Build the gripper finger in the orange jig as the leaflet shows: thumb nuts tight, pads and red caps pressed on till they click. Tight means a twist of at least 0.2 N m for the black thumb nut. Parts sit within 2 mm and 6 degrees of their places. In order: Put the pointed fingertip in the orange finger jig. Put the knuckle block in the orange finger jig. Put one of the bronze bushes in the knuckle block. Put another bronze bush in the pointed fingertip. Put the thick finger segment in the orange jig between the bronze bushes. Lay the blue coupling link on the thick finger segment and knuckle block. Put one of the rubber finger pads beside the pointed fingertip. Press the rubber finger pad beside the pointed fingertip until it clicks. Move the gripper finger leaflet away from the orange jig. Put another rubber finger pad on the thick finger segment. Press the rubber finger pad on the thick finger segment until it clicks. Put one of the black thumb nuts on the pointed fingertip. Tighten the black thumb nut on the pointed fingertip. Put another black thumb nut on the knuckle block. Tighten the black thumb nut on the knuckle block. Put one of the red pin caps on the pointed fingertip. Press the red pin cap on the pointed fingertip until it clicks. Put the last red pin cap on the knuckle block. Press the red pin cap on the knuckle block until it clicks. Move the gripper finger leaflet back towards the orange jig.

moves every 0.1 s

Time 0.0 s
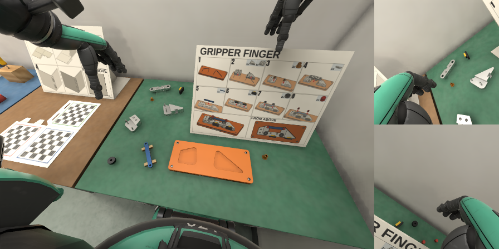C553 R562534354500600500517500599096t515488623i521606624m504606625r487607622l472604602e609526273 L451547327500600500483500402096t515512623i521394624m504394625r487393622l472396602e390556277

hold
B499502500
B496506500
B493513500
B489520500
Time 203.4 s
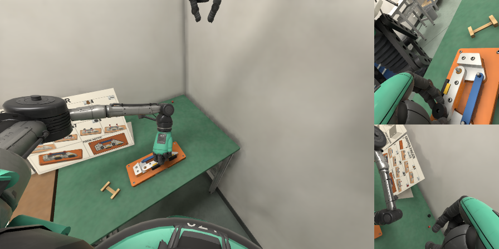C547 R513508354500600500409500542007t516531625i515563625m506543574r490541566l479539559e578502288 L474628325501600500524500597019t515469624i524435625m507435624r490458556l478458551e416551308

L500500500500559502500e529493515
L500500499501553501500t501488497r500499500
L500500500501544501500
L500500500501530501500
L500501500500517502500
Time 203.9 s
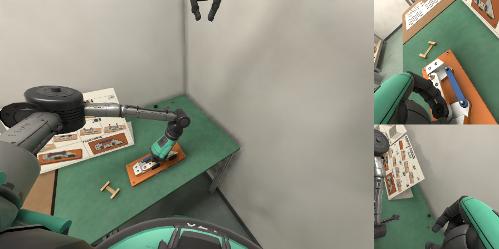C547 R513508354500600500409500542007t516531625i515563625m506543574r490541566l479539559e578501288 L475627325501600500582499557019t515469624i524435625m507435625r490457556l478458551e425547312

L499501500500507501500
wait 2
Lt500489497i499505499
hold
L499500500501498500500t500495498i499503499m500502499
L499499501501495500500t500499500i500500499m500501500
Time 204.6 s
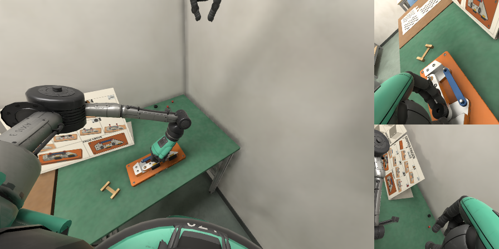C547 R513508354500600500409500542007t516531625i515563625m506543574r490541566l479539559e578502288 L474627325500600500585500553019t515470624i524435625m507435625r490457556l478458551e426547312

L499498501500485500500t500501500i500499500m500499500
L499498501500472500500t500501500i500498500m500498500e494502497
L499498500500459500500t501502500i500498500m500498500
L500499500500449500500m500498500
L499500500500443500500i500501500e475505488
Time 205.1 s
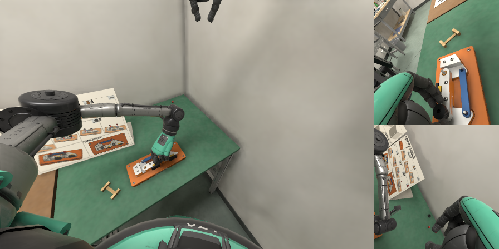C547 R513508354500600500409500542007t516531625i515563625m506543574r490541566l479539559e578502288 L474627325500600500555500584024t515472624i524433624m507433625r490457556l478458551e421550310

L499500500500441500500t500502500i500500501r500501502l500501502
L499500500500441500500t500502500i500499501r500503504
L499500499500441499500r500502506l501503503e461499476
L499499499500441499500t500502500m500499500l501502503
L499499500500440499500i500499500r500500502l500501503
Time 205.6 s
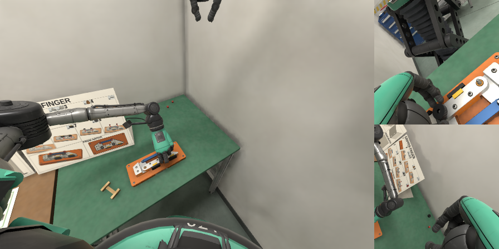C547 R513508354500600500409500542007t516531625i515563625m506543574r490541566l479539559e578502288 L474627325499600500449499586028t515475624i524432625m507432625r490460562l479461554e405550300

L499500500500440499500r500500502l500500502
L499500499501441499500r500500502l500500502e464488464
L499499498501445499500
L500498499501450499500r500500502l501500502
L500500498500455499500r500500502
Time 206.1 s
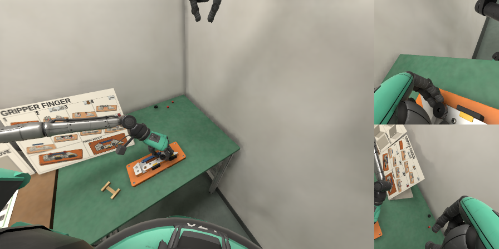C547 R513508354500600500409500542007t516531625i515563625m506543574r490541566l479539559e578502288 L473627325499600499401499514030t515476624i524431625m507431625r490460564l478461557e389546284

L501500498501459499500l500500502
L502499498501463500500
L502499498500464500500l500500501e494505487
L501499499500464500500
L501500499501462500500
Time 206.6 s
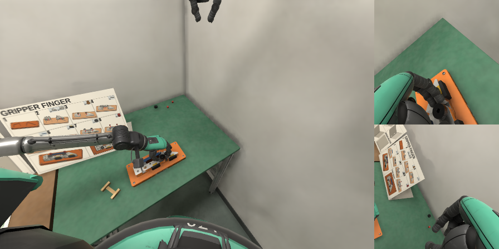C547 R513508354500600500409500542007t516531625i515563625m506543574r490541566l479539559e578502288 L473628325500600498418499443030t515476624i524431625m507431625r490460566l479461559e384546277

L501500500501465500500t500497500i500505500m500504500
L501500500501475499500t500496500
L501501500501488500500m500504500
L500501500501500500500t500501500i500501500m499500500
L500501500500511500500t500496499i499503499m499502499r500500499l500500499
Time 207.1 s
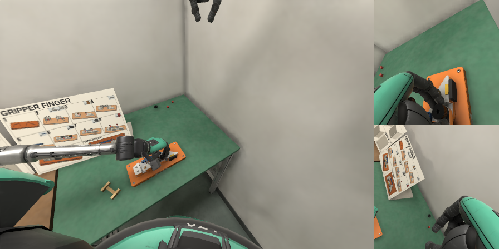C547 R513508354500600500409500542007t516531625i515563625m506543574r490541566l479539559e578502288 L474628325501600500442500418023t515473624i524435626m506435625r490460566l479461559e385549277

L499501500500524500500t501488497i499506498m500505498r500500497l500500497
L499501499500533501500t501487497i499507498m500506498l501500497
L499500500500536500500t500489497r500500497
L500500500499536500500t500488497i499508498m500505498r500500497l501499498
L500500501500535500500t500487496m500506498l501499498
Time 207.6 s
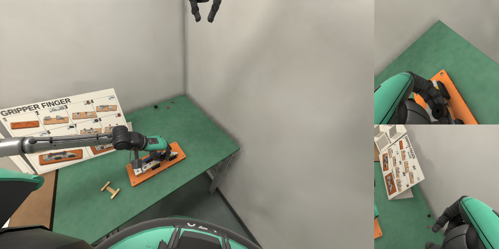C547 R513508354500600500409500542007t516531625i515563625m506543574r490541566l479539559e578502288 L473628325499600499410499457019t516470624i524436625m506436624r490460562l479461556e385546278

L500500501500537500500t500486496i498509498r500500497l500500498
L500500501500540500500t500485496i498510498m500507498r500500497l500500498
L500500500499544499500t500486496i498510497l500500498
L500500500499550499500t500488496i499509497m500506498r500499497l500499498e522510528
L500500500499555500500t500490497i499507498m500505499
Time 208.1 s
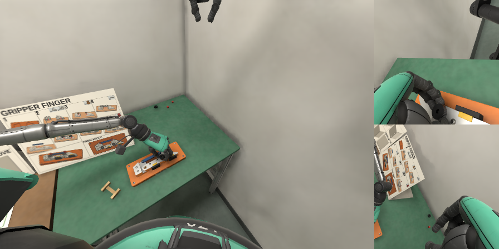C546 R513508354500600500409500542007t516531625i515563625m506543574r490541566l479539559e578502288 L474628325500600500404500528018t516470624i524437625m506437624r491459558l479460553e391548287

L500500501500559500500t500492498i499505499m500504499l500499499
L500500501500560500500t500492498m500503499r499499499l500499499e539508536
L501500501500560501500t499493499
L501500500500559501500t499494499r499499499
L501501500500559501500i500505499m500502499r500499499e541498527
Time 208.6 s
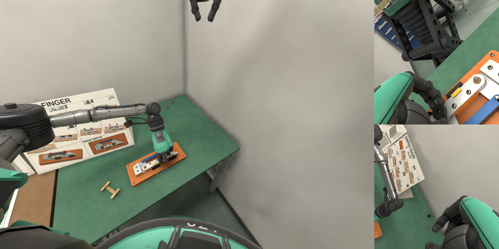C547 R513508354500600500409500542007t516531625i515563625m506543574r490541566l479539559e578502288 L474628325501600500473501596020t516471624i523436626m506436625r490458556l478459551e409552303

L501501500501560501500t499495499i500504499r500499500
L501500500501560502500t499496499i500503499m500501500r500500501l500500501e534492519
L501501500501559501500t498497499m500501500r500500502l500501502
L501501500501553501500i499502499r500501502
L500500500501544501500r500501502l501501502e515493507
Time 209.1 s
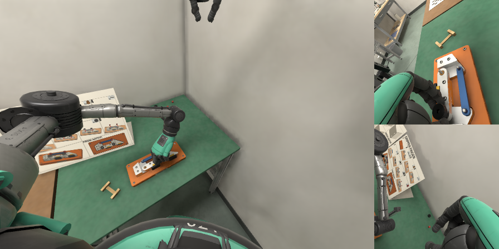C547 R513508354500600500409500542007t516531625i515563625m506543574r490540566l479539559e578502288 L474628325501600500566500575020t516471624i524436626m506436625r490458558l478459553e424549311

L500500500501530501500t499496499i499504499m500502499
L500501500501517501500t499493498i500505499m500503499l501500500
L501501500500507501500r500499498l500499499
Lt500494499m500502500
Lt500494499m500502499l500499499
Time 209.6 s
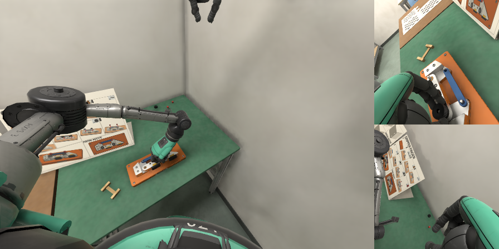C546 R513508354500600500409500542007t516531625i515563625m506543574r490540566l479539559e578502288 L474628325499600500585501552020t515471624i524436625m506436625r490458558l478459553e427548313

L500500500501500500500t500493499m500503499r500499499l500499499
Lr500499499
Lt500494499l500500499
L500500501500498500500t500497499i499502499m500501499
L500499501500495500500t500500499i500501500m500501500r500501500l500500501
